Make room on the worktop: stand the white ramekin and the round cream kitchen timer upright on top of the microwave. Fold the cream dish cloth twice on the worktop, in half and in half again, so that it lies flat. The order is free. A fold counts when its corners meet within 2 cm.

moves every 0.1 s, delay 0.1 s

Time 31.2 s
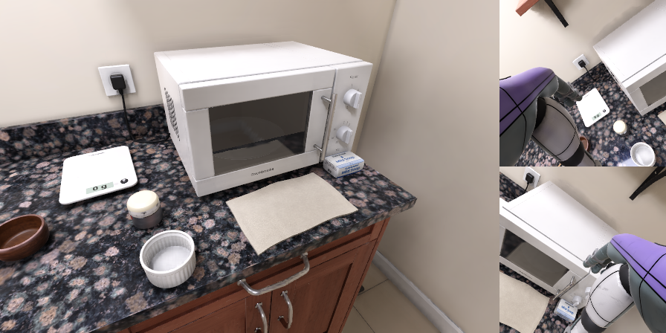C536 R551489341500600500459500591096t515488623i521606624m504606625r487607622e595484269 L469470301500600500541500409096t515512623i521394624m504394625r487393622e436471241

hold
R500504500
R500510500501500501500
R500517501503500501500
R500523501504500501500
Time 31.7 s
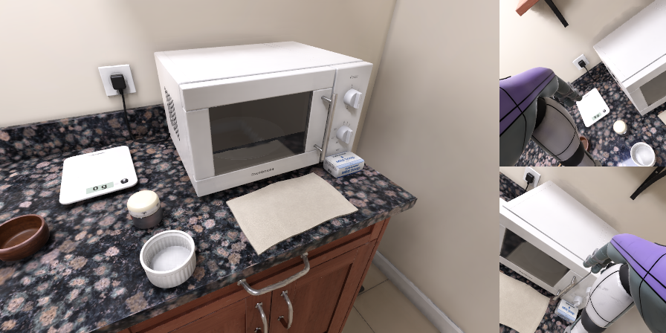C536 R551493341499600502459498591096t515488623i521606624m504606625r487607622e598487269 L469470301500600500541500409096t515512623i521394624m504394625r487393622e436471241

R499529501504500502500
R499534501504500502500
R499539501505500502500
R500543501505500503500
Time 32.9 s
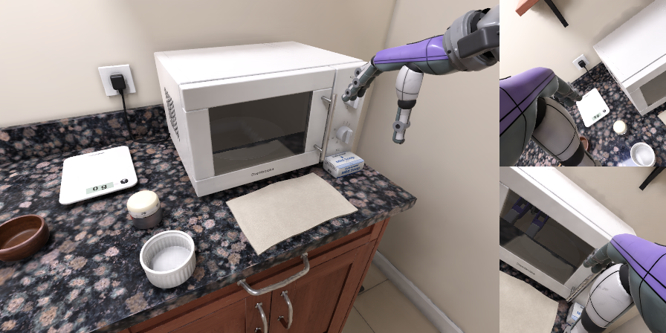C536 R549542344490597522460475588096t515488623i521606624m504606625r487607622e609548277 L469470301500600500541500409096t515512623i521394624m504394625r487393622e436471241

R498530502501500500500
R497526502
R490524499500498499500
R481522495499496498500
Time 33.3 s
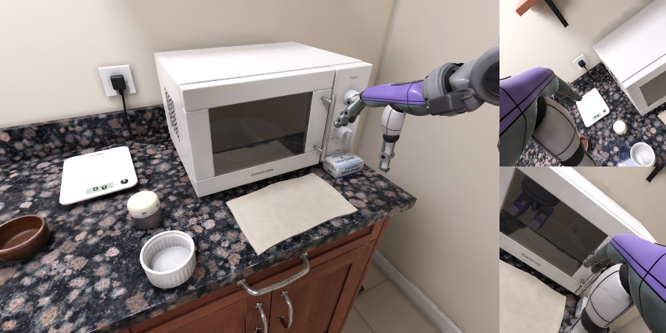C536 R547555345489597524460474588096t515488623i521606624m504606625r487607622e605562275 L469470301500600500541500409096t515512623i521394624m504394625r487393622e436471241

R472521490499495497500
R463520486499494497500
R457517483498493497500
R453514482498492497500e490490523
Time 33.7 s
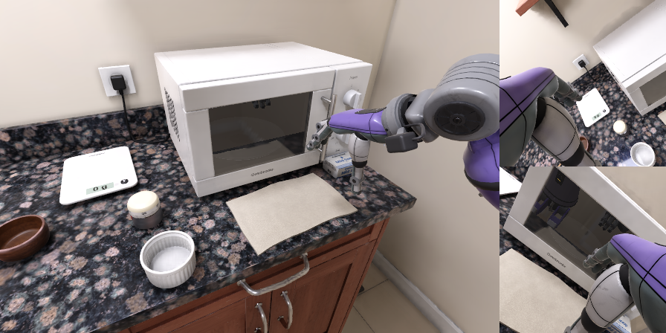C536 R531565339492598521450478584096t515488623i521606624m504606625r487607622e604561277 L469470301500600500541500409096t515512623i521394624m504394625r487393622e436471241

R451514481498492497500
R449514481499492497500
R453511482500492498500
R457509483500493498500
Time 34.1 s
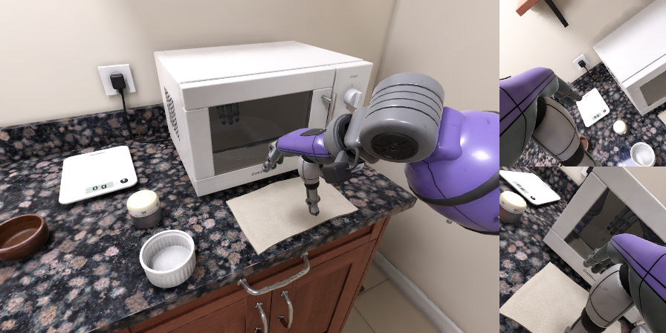C536 R511570331495598518440482578096t515488623i521606624m504606625r487607622e592564290 L469469301500600500541500409096t515512623i521394624m504394625r487393622e437470241

R459507484500494498500
R460507485500494498500
R460507485501494498500
R459507484501495499500
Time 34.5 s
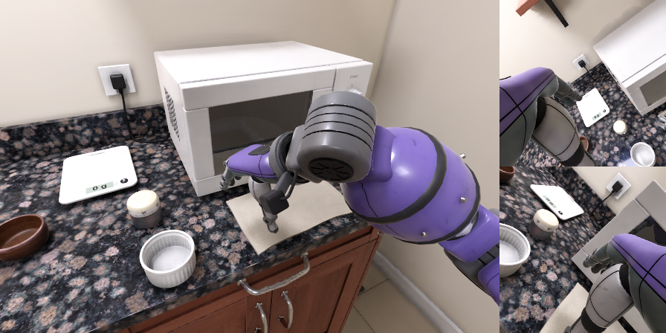C536 R495573326496598518434484573096t515488623i521606624m504606625r487607622e579569297 L469469301500600500541500409096t515512623i521394624m504394625r487393622e437470241

R459505484500495499500
R460503485500496498500
R465502488501496498500
R470502489501496499500
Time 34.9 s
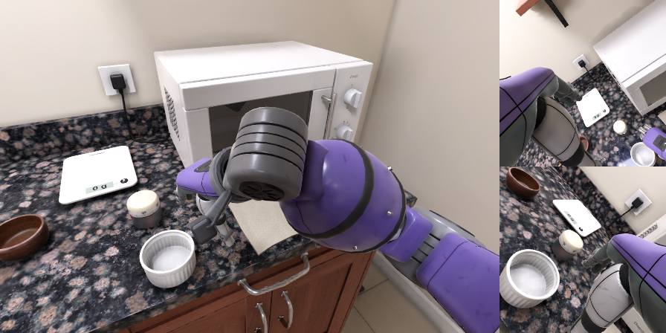C536 R478575319498598519429486569096t515488623i521606624m504606625r487607622e560573302 L469469301500600500541500409096t515512623i521394624m504394625r487393622e437470241

R475502491
R479502493500498500500
R482501494501498499500
R486500495
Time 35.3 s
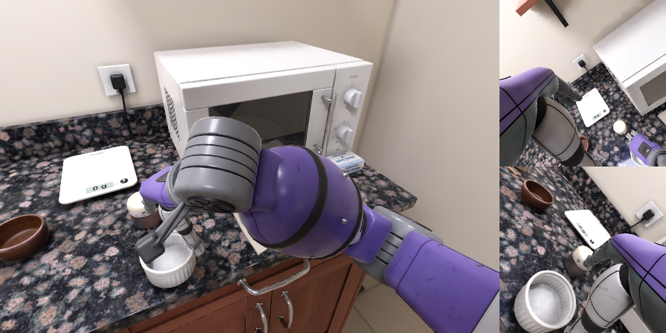C536 R467576316499598520426486565096t515488623i521606624m504606625r487607622e546574304 L469469301500600500541500409096t515512623i521394624m504394625r487393622e437470241

R491499497500499500500
hold
hold
hold
R500502500
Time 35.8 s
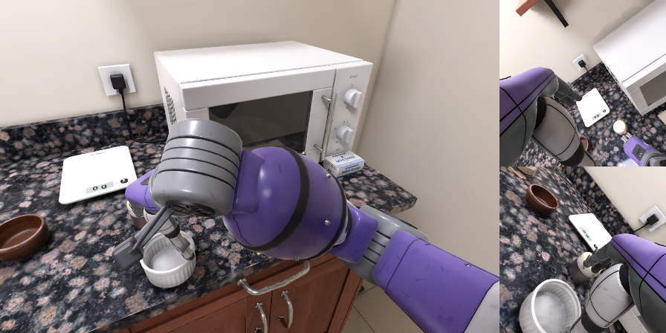C536 R464576315499598520425486565096t515488623i521606624m504606625r487607622e544574304 L469469301500600500541500409096t515512623i521394624m504394625r487393622e437470241

R499504500
R499506499
R499506499
R499506500
